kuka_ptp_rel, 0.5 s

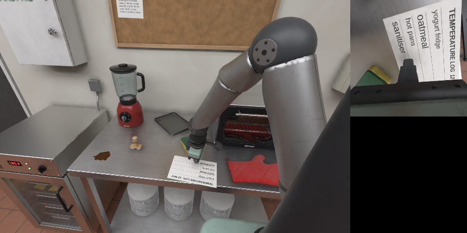R joints -45 21 -7 129 -13 25 -26, 380 231 29, 17 -4 -98, -95 24 -17, 0. Torso joints 551. Base. Camera -162 269 579, 86 10 -51, 12 -99 1

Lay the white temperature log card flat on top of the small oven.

PTP_REL {A1 -0.01, A2 0.82, A3 -0.03, A4 0.00, A5 -0.15, A6 -0.81, A7 0.25}
